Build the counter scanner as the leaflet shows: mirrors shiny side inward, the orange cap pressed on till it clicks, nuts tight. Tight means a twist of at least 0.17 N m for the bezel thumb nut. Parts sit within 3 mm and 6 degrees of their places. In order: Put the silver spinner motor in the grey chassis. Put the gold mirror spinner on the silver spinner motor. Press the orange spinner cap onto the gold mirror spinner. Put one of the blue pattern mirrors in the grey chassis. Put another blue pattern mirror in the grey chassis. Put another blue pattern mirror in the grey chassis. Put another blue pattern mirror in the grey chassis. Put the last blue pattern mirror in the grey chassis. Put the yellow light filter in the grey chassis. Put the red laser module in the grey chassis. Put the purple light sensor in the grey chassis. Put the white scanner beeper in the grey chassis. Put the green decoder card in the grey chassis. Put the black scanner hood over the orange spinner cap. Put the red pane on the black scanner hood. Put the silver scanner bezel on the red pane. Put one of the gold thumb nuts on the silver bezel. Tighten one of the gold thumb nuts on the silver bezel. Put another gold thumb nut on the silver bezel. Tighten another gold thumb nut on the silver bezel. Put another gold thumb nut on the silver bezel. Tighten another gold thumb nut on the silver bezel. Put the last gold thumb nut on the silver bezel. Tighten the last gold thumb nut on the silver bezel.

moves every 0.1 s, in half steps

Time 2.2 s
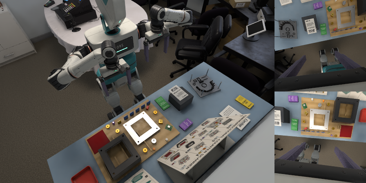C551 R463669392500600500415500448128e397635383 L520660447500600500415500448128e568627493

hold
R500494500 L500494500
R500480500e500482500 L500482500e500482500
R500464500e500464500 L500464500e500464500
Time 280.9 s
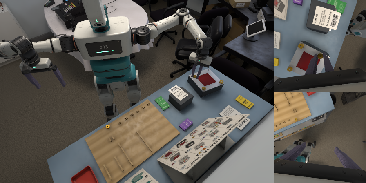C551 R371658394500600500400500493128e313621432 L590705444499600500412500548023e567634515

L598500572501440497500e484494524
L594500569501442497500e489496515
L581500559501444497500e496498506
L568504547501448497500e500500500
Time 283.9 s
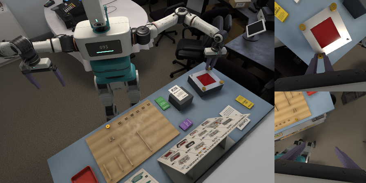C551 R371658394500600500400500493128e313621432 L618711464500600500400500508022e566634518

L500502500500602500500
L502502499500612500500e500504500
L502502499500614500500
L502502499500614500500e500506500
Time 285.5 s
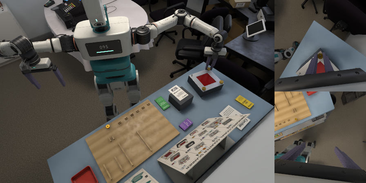C551 R371658394500600500400500493128e313621432 L618711465500600500594500467022e566637518

L500504496500614500500e500502500
L500504496500614500500
L498504496500614500500e502508499
L498504496501614502500
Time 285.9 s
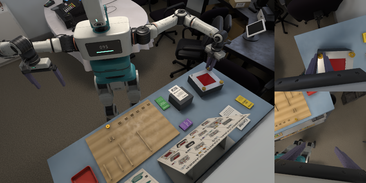C551 R371658394500600500400500493128e313621432 L618711465501600500536500407022e566637518

L498504496501614502500
L498504496500614500500e500502500
L499504498500606500500
L499504498501566502500
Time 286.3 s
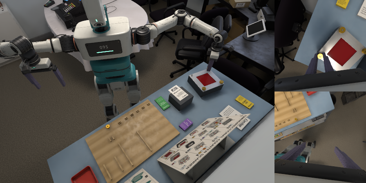C551 R371658394500600500400500493128e313621432 L618711465501600500455500411022e566637518

L499504498501524502500
hold
L499504498500500500500
hold
L500500500500500500500
hold
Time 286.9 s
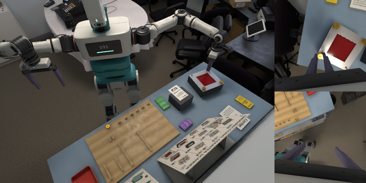C551 R371658394500600500400500493128e313621432 L618711465500600500445500416022e566637518

hold
hold
L499502498500496500514
L499504498500490500507
L499504498500472500500
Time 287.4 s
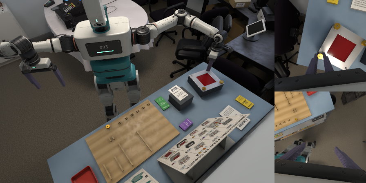C551 R371658394500600500400500493128e314621432 L618711465500600500448500414022e566637518

L499504498500448500500
L499502498500420500500e500500500
L500498500500396500500
L500498500500386500500e500500500
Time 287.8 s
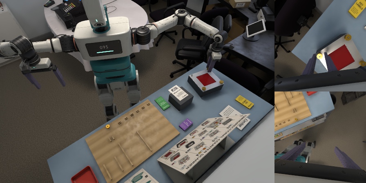C551 R371658394500600500400500493128e313621432 L618712464500600500503500400029e566636518

L500500500500384500500
L500500500500384500500e497502503
L501498502500386500500
L500498500499386498500
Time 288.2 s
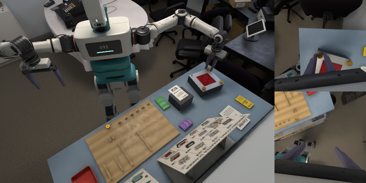C551 R371658394500600500400500493128e313621432 L618711464500600500578500438029e566636518

L500500500499384498500e497494503
L500500500498384501500
L500500500498384501500e500498500
L500500500500384500500
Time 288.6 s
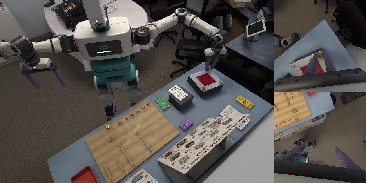C551 R371658394500600500400500493128e314621432 L618711464500600500598500521029e566635518

L498500501500384500500e500498500
L500498500500386500500
L500498500500386500500e500498500
L500500500500384500500
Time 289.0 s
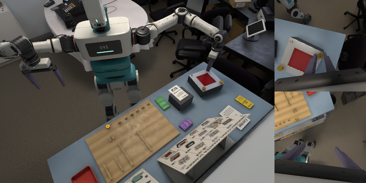C551 R371658394500600500400500493128e314621432 L618711464500600500547500588029e566634518

L500502500500384500500e500498500
L500500500500384500500
L500500500500384500500e500498500
L500500500500386500500
